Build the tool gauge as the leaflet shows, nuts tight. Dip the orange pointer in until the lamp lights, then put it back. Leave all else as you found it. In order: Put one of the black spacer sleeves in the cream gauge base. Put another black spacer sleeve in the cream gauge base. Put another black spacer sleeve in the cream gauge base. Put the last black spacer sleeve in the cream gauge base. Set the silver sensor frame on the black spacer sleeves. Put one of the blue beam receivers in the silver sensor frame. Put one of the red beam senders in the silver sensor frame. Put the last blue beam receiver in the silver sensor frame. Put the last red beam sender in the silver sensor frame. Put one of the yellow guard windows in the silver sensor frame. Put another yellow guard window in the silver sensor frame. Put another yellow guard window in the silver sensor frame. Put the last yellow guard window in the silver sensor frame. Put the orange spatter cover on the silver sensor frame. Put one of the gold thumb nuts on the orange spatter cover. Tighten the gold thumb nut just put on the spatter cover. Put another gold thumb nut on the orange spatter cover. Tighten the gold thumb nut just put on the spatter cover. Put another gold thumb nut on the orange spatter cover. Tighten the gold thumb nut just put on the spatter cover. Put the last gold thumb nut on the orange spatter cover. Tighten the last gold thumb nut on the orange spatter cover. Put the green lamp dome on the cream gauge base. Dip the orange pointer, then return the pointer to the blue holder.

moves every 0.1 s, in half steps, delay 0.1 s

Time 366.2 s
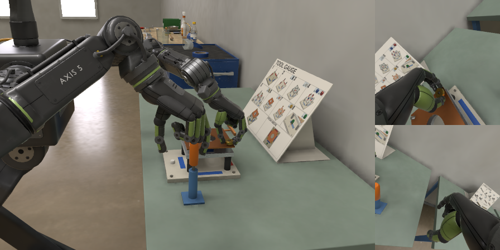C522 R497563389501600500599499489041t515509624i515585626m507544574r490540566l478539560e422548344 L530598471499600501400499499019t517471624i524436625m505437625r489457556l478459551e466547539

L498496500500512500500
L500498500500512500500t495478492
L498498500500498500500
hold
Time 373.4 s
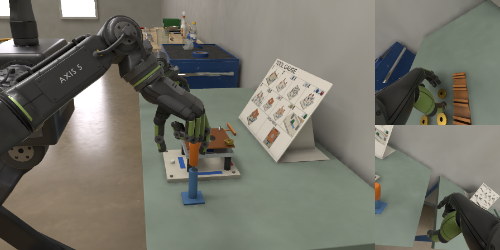C522 R497563390501600500599499489041t515509624i515585626m507544574r490540566l478539560e422548344 L489620639500600501422500438046t515484624i524423625m506422625r490460566l478461560e397554608

L498512500
hold
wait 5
Lt500495500i500504500m500505500
hold
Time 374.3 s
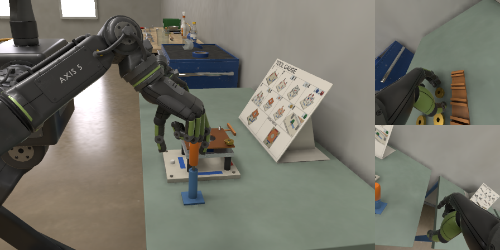C522 R497563390501600500599499489041t515509624i515585626m507544574r490540566l478539560e422548344 L489622640500600501422500438046t515484624i524423625m506422625r490460566l478461560e398555608

Lt500495500i500504500m500505500
Lt500496500i500504500m500505500
Lt500496500i500504500m500505500
Lt500496500i500504500m500505500
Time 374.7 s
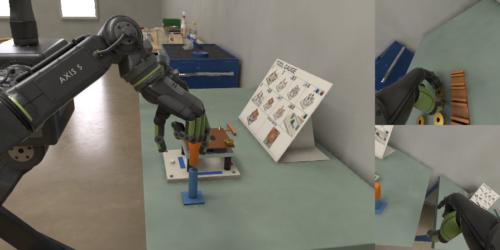C522 R497563390501600500599499489041t515509624i515585626m507544574r490540566l478539560e422548344 L489622640500600501422500438035t515478624i524427625m506428625r490460566l478461560e398555608

Lt500496500i500504500m500505500
Lt500496500i500504500m500505500
Lt500496500i500504500m500505500
Lt499495500i500504501m500502500
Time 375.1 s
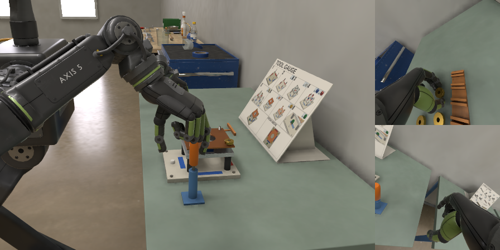C522 R497563390501600500599499489041t515509624i515585626m507544574r490540566l478539560e422548344 L489622640500600501422500438025t516474625i524432625m506435625r490460566l478461560e398555608

Lt499500500i500504501m500500499
Lt500498499i499500500m500502499
Lt500494498i499501499m500504499l501500499
Lt501488497i499503498m500506498r500500497l501500497
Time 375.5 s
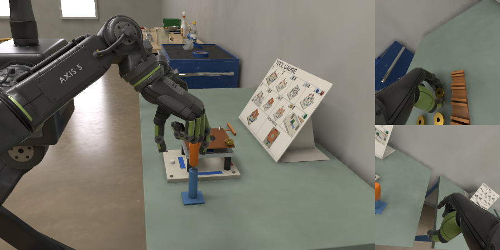C522 R497563390501600500599499489041t515509624i515585626m507544574r490540566l478539560e422548344 L489622640500600501422500438023t515474625i524435626m506435625r490460566l478461560e398555608

Lt501490498m500505499
Lr500500497
Lr500500497l501499497
L499486496
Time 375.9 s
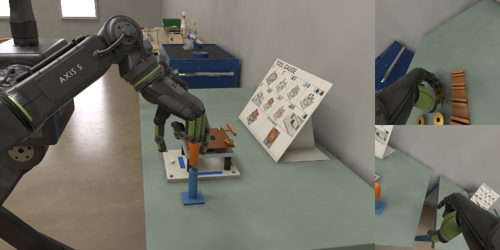C522 R497563390501600500599499489041t515509624i515585626m507544574r490540566l478539560e422548344 L489622640500600501422500438021t516472624i524435625m507436626r490460563l479461557e398555608

L501468494500502500500m499506498r500500497
L504448479500504500500t500491498r500499497l500500498
L510436453500508500500l500500498
L518438430500510500500e496482503
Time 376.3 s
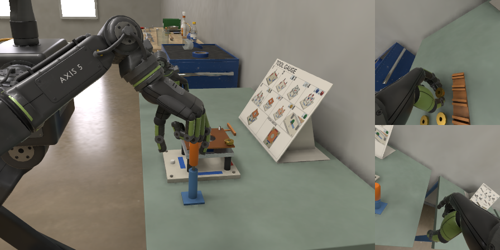C522 R497563390501600500599499489041t515509624i515585626m507544574r490540566l478539560e422548344 L490616638499600501421500439021t516472624i524435625m506436626r490460560l479460554e397554608

L523448414500510500500r500499498l500499498e504484501
L526458408500510500500t500490498i499505499e514490499
L525466404498510502500t500489497m500506497
L524470400498510500500r500499499l500499499
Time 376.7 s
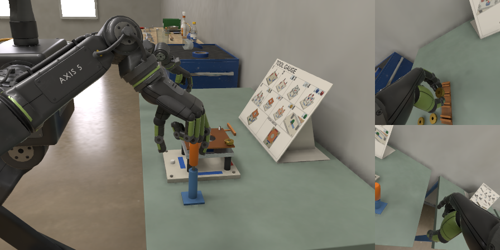C522 R496563390501600500599499489041t515509624i515585626m507544574r490540566l478539560e422548344 L495605620500600501416500445021t516472624i524435625m506436626r490459557l478460552e397551608

L526476398500512500500
L526480398500512500500r500499499
L526482398498510500500
Re500500502 L524484398498510500500e548490487
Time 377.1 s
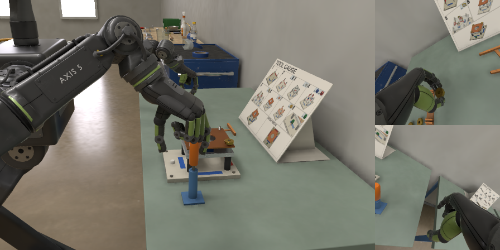C522 R497563390501600500599499489041t515509624i515585626m507544574r490540566l478539560e422548344 L500600598500600501412500452020t516472624i523435625m506437625r490458556l478459551e404550607

L524484396500512500500e552488484
L522484398500510500500e554492482
L522486400498510500500e559494477
L524484400498510500500e562492472
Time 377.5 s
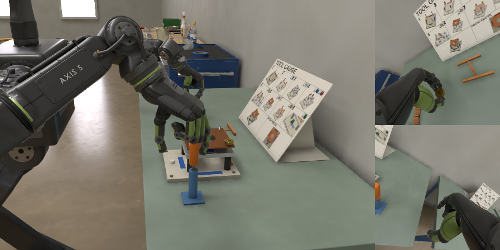C522 R497563390501600500599499489041t515509624i515585626m507544574r490540566l478539560e422548344 L506597575499600501409500459020t516472624i523435625m506437625r490458556l478459551e415548603

L524484400500512500500e563488468
L524484398500512500500
L524484398500510500500t499489497
L526484396500510500500
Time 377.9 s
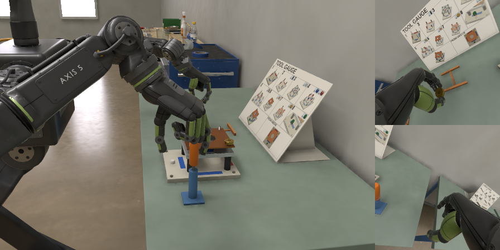C522 R497563390501600500599499489041t515509624i515585626m507544574r490540566l478539560e422548344 L511594553499600501406499467020t516472624i523435625m506437625r490458556l478459551e429546596

L526486398500510500500
L526488400500510500500e564490439
L524486400500510498500e560488436
L524486400498510498500e555488433
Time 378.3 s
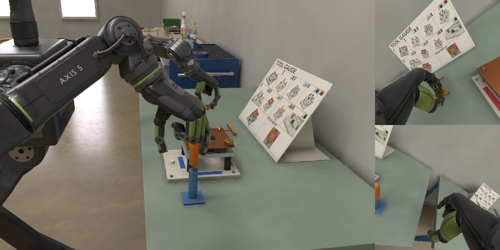C522 R497563389501600500599499489041t515509624i515585626m507544574r490540566l478539560e422548344 L517591530499600501403499474020t515471624i523435625m506436625r490458556l478459551e444545584

L525492402498510500500
L523496413500510500500
L519500425500508498500
L513506447500506498500
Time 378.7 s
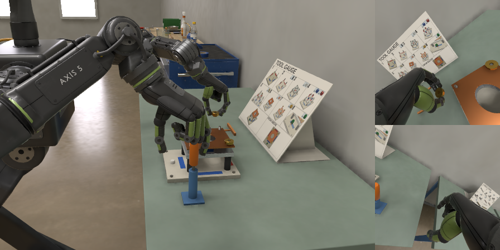C522 R497563389501600500599499489041t515509624i515585626m507544574r490540566l478539560e422548344 L522590510499600500402499481020t515471624i523435625m506436625r490458556l478459551e455543569

L507514470
L502516487500502500500
hold
hold
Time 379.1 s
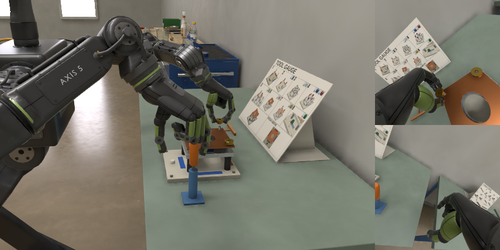C522 R497563389501600500599499489041t515509624i515585626m507544574r490540566l478539560e422548344 L525592500499600501401499484020t515471624i523435625m506436625r490458556l478459551e459545562

hold
hold
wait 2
L497498505
hold
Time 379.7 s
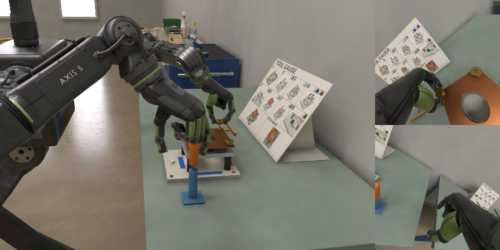C522 R497563389501600500599499489041t515509624i515585626m507544574r490540566l478539560e422548344 L525593500499600501401499485020t515471624i523435625m506436625r490458556l478459551e459545562

hold
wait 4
L498498500502500498500t498490497i500506498m501505498
L500500498506500497500
L500504498508500497500
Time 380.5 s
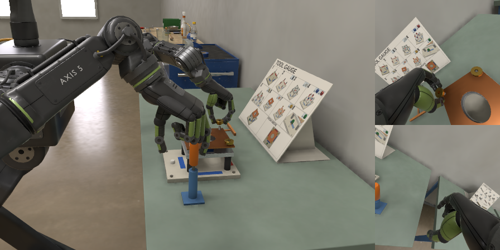C522 R497563389501600500599499489041t515509624i515585626m507544574r490540566l478539560e422548344 L525593500499600501401500485020t515472624i524435625m506436625r490458556l478459551e459545562

L500506500t501489497i499504499
L498508502
L496508503
L496508503
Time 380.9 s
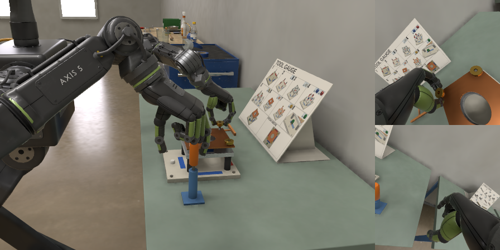C522 R497563389501600500599499489041t515509624i515585626m507544574r490540566l478539560e422548344 L526595500501600505401502485021t513472624i524436625m507436625r490458556l478459551e460546561

L498508502
L498506502t502489498m499506498
hold
hold
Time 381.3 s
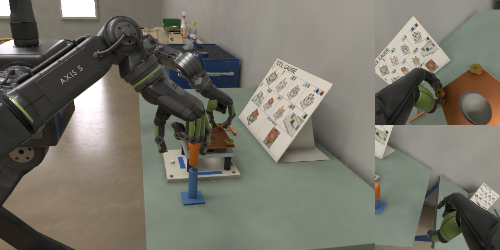C522 R497563389501600500599499489041t515509624i515585626m507544574r490540566l478539560e422548344 L526597500501600505401502485021t514472624i524436625m507436625r490458556l478459551e460547561

hold
hold
Lt503489497
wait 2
Lt501495499i499503499m500503499
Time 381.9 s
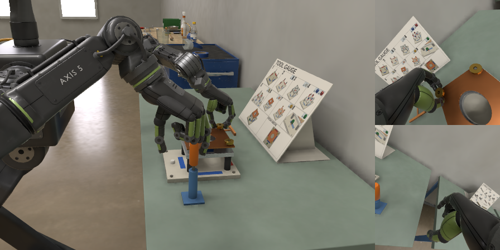C522 R497563389501600500599499489041t515509624i515585626m507544574r490540566l478539560e422548344 L526597500501600505401502485021t515471624i524435625m506436625r490458556l478459551e460547561

Lt499500500i500501500m500500501
Lt499502500i500498500m500498500
Lt499504500i500496500m500496500
Lt500505500i500494500m500494499r500501502l500501501
Lt501504500r500503503l501502505
Lt501502500i500498500r500502506l500501504
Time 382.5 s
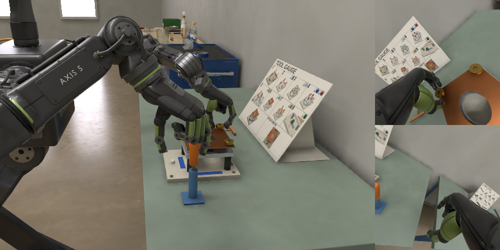C522 R497563389501600500599499489041t515509624i515585626m507544574r490540566l478539560e422548344 L526597500501600505401502485029t514476624i524431625m506432625r490458556l478459551e460547561

Lr500501504l500501503
Ll500501504
Lr500500502l501501504
L488498510498500500500r500500502l501500504e496494509
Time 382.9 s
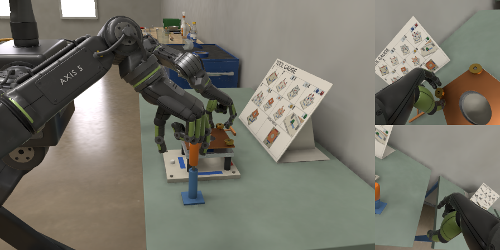C522 R497563389501600500599499489041t515509624i515585626m507544574r490540566l478539560e422548344 L526597500501600505401502485033t514478624i524429625m506429625r490460562l478461557e460547561

Re498498500 L469496528492500503500r500500502e481494538
L470496512492500503500r500500502
L487498464r500500502
L517500446i499509499r500500502
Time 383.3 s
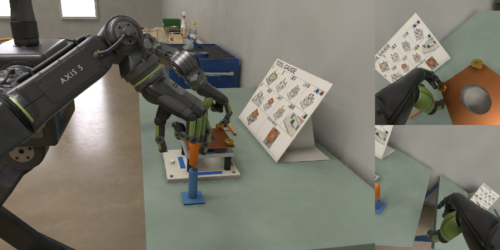C522 R497563390501600500599499489041t515509624i515585626m507544574r490540566l478539560e422548344 L522597502500600501401500484038t514478624i524421626m506429625r490460564l479461559e457546566

L546496465i499511499
L545494512i499503500m501506499
L515496560i500499500m500502500
L476498567498500498500t500499500e472498560
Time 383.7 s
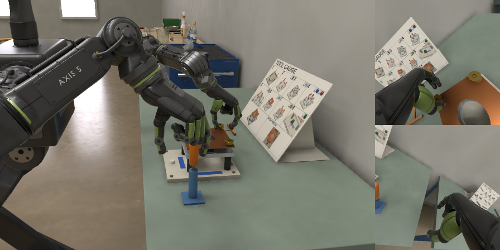C522 R497563389501600500599499489041t515509624i515585626m507544574r490540566l478539560e421548343 L529596497499600502401499485033t515478625i523431625m506429625r490460566l479461560e461547558

L445500543t494494499m500499500e475496551
Re498500500 L448502485e495496507
L482502436t499499500
L519502427
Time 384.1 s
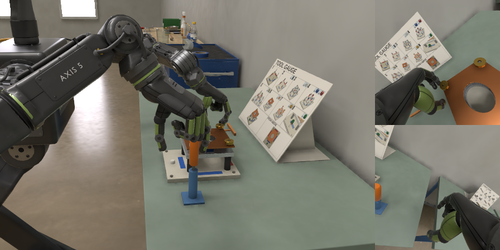C522 R497563391501600500599499489041t515509624i515585626m507544574r490540566l478539560e422547344 L522597504500600501401500484035t515477624i523424626m506429625r490460566l479461560e457546567

L549498455i501509499
L544498508m501505499
L515498562i500501500
L478500569m500501500
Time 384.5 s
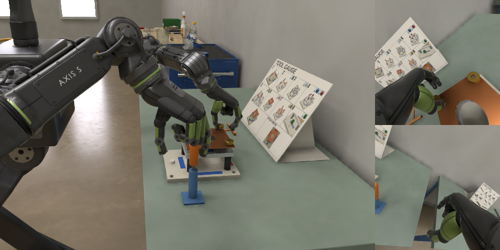C522 R497564388501600500599499489041t515509624i515585626m507544574r490540566l478539560e421548343 L530597498499600501401499485034t517479625i524430625m506429625r490460566l479461560e461547558

L446502540e478492545
L448500485t496495499
L480498437t500498499
L518496430t500499500
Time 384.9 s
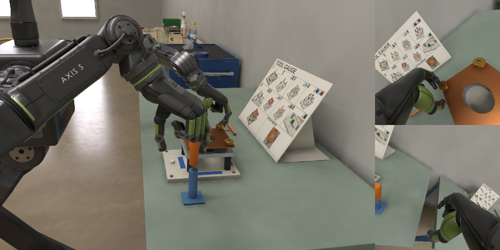C522 R497563391501600500599499489041t515509624i515585626m507544574r490540566l478539560e422548344 L522597503500600501401500484036t514477624i523423626m506430625r490460566l479461560e457547566

L546496461t501500500i500509499m500501500
L543496512i500502500
L513498563
L476498567
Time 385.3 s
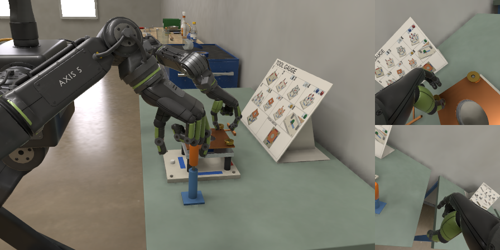C522 R497564388501600500599499489041t515509624i515585626m507544574r490540566l478539560e422548344 L529597498499600501401499485034t518479625i524430625m506429625r490460566l479461560e461547558

L444498541t493496499e476490547
L447498487e494490511
L479498439t499499500e519498462
L517500428e531498435
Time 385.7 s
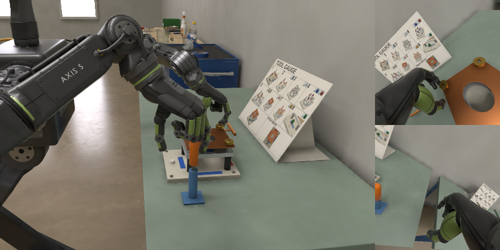C522 R497563390501600500599499489041t515509624i515585626m507544574r490540566l478539560e422548344 L521597504500600501401500484036t514477624i523422626m506429625r490460566l479461560e457546567

L547500457i501511499e524502445
L542496509
L513496563i500501500
L476502569i500499500
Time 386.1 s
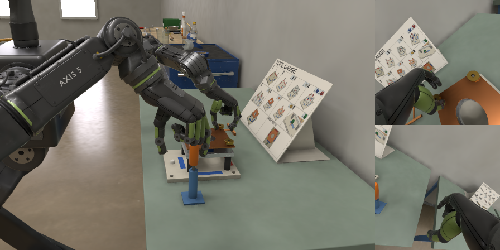C522 R497563388501600500599499489041t515509624i515585626m507544574r490540566l478539560e422548344 L529597498499600501401499485033t517478625i524430625m506429625r490460566l479461560e461547558

L449502542
L451502487
L482500436
L519500425
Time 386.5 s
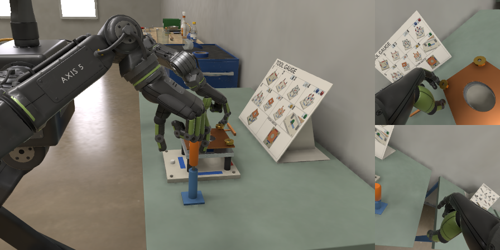C522 R497563390501600500599499489041t515509624i515585626m507544574r490540566l478539560e422548344 L521598505500600501401500484035t515478624i524426626m506429625r490460566l479461560e456547567

L547500457i500510499e526496442
L545498510m501505499
L518494564i500501500
L478496569i500499500
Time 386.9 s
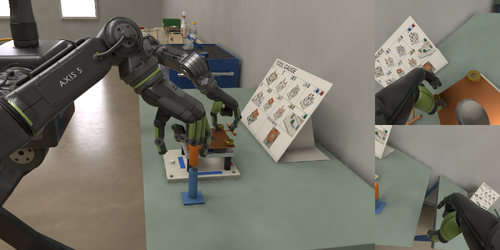C522 R497564388501600500599499489041t515509624i515585626m507544574r490540566l478539560e422548344 L529598498499600501401499485034t518479625i524430625m506429625r490460566l479461560e461547558

L448498540
L457498496
L498496468
L522496463
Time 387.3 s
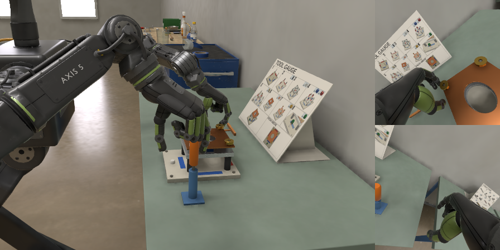C522 R497563390501600500599499489041t515509624i515585626m507544574r490540566l478539560e422549344 L522598505500600500401500485034t515478624i524428625m506430625r490460566l479461560e456548567

L514498477i500502500m500499500
hold
hold
hold
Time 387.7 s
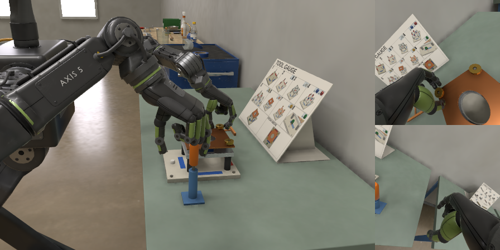C522 R497563389501600500599499489041t515509624i515585626m507544574r490540566l478539560e422548344 L525598500499600501401499485033t515477624i523429625m506429625r490460566l479461560e459548562

hold
hold
hold
hold
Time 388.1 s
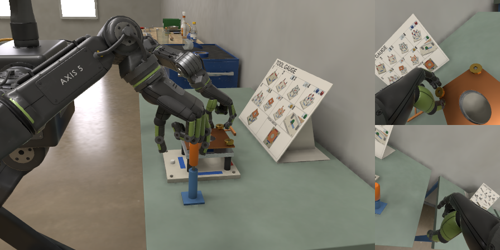C522 R497563389501600500599499489041t515509624i515585626m507544574r490540566l478539560e422549344 L525598500499600501401499485033t515477624i523429625m506429625r490460566l479461560e459548562

hold
L481496518
L467496522e485490529
L479498486
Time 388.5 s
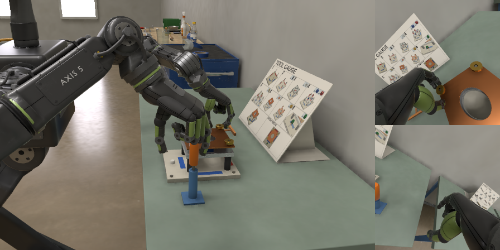C522 R497563389501600500599499489041t515509624i515585626m507544574r490540566l478539560e422549344 L523597502500600501401500485035t515477624i524426626m506429625r490460566l479461560e458548564

L500502443500498500500i499507499
L531502450i500510499
L550502485500500502500i500506499m501506499
L534498541500498500500i500501500
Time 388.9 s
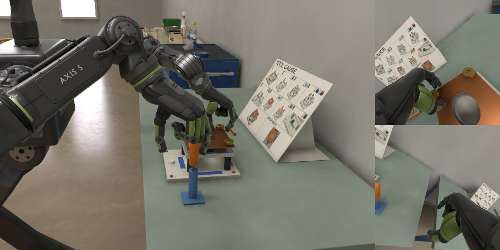C522 R497563390501600500599499489041t515509624i515585626m507544574r490540566l478539560e422548344 L525598495500600501401500484034t515477624i523430625m506426626r490460566l479461560e461547558

L496498570i500498500m500501500
L457496555500498498500e475492553
L440498519500496500500t492494499
L462498460500498500500t498497500
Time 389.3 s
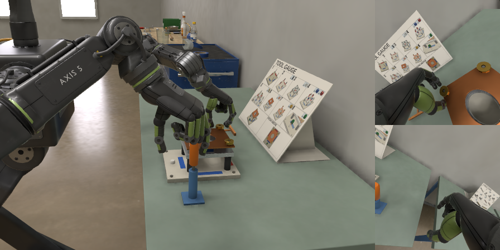C522 R497563389501600500599499489041t515509624i515585626m507544574r490540566l478539560e422548344 L526598504500600501402500482035t516480625i524430625m506429625r490460566l479461560e458547565

L499498429t500499500
L534498443500500502500t501500500i500508499
L550498485i500507500
L528498542500498500500i500502500m500503499
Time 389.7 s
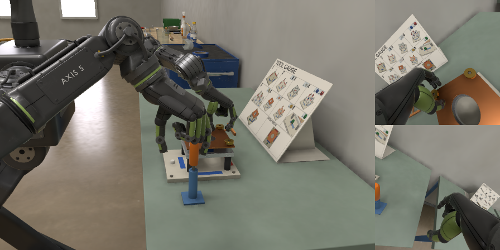C522 R497563390501600500599499489041t515509624i515585626m507544574r490540566l478539560e422548344 L525598496499600501402499480034t515477624i524428625m506426626r490460566l479461560e461547557

L491498571i500499500e477494553
L457498553500498498500i500499500
L443498512500496498500t494495499i500499500
L465500455
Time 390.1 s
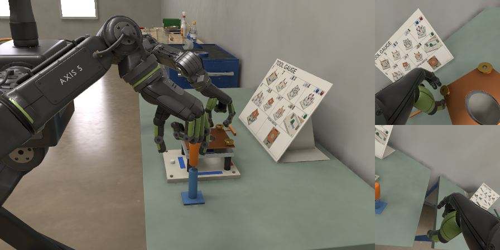C522 R496563390501600500599499489041t515509624i515585626m507544574r490540566l478539560e422548344 L524598505500600501402500479034t516478625i524429625m506429625r490460566l479461560e458547564

L502500424
L536500439500500502500i501508499
L550498483i500506499
L528496542500498500500i500501500e494496513
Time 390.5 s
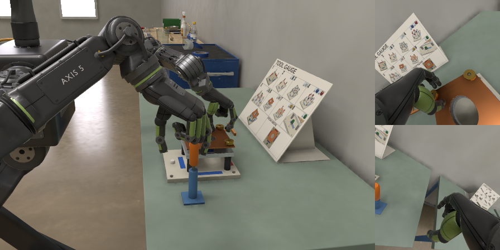C522 R497563389501600500599499489041t515509624i515585626m507544574r490540566l478539560e422548344 L527598494499600501403499477033t515477624i524429625m506428625r490460566l479461560e462547556

Re500498500 L489498571498498498500t500501500
L454496551
L443498512500498500500t495496500
L468502457500498500500
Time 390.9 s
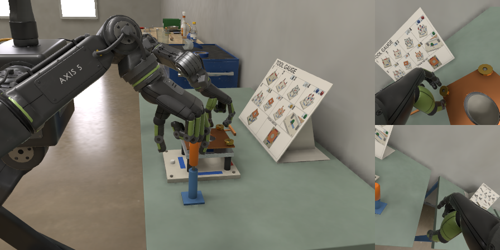C522 R496563390501600500599499489041t515509624i515585626m507544574r490540566l478539560e422548344 L523597504500600500403500476034t515479624i524429625m506429625r490460566l479461560e458546563

L503500428500498500500t500499500
L535500447500500502500i500509499
L549500489i500506499
L527496546500498500500i500501500
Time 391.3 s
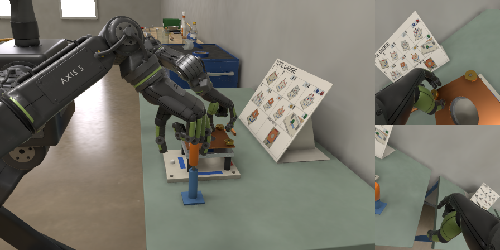C522 R497563389501600500599499489041t515509624i515585626m507544574r490540566l478539560e422548344 L527598495499600501403499474033t515477624i524429625m506428625r490460566l479461560e462547555

L489496573i500499500
L454496549500498498500e477496553
L442498506500496498500t494495499e488490525
L469498451t498498500
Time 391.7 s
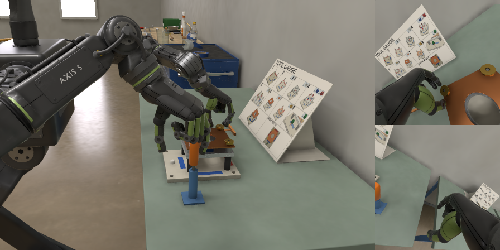C522 R496563390501600500599499489041t515509624i515585626m507544574r490540566l478539560e422548344 L525598504499600501404500473034t516479624i524429625m506429625r490460566l479461560e459547563

L509500427t500499500
L541500446500500502500t501500500i500509499
L551500489
L526500544500498500500i500501500
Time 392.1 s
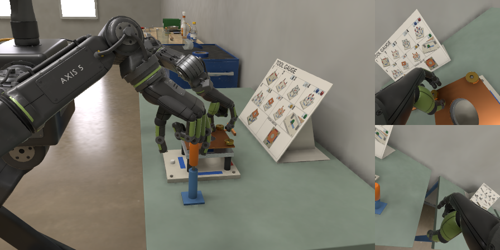C522 R497563389501600500599499489041t515509624i515585626m507544574r490540566l478539560e422548344 L528598495499600501404499470033t515477624i523429625m506428625r490460566l479461560e462547554

L489498571498498498500e478498557
L452496549e478496555
L441496513t492494499e487494529
L480498477500498500500t497497500
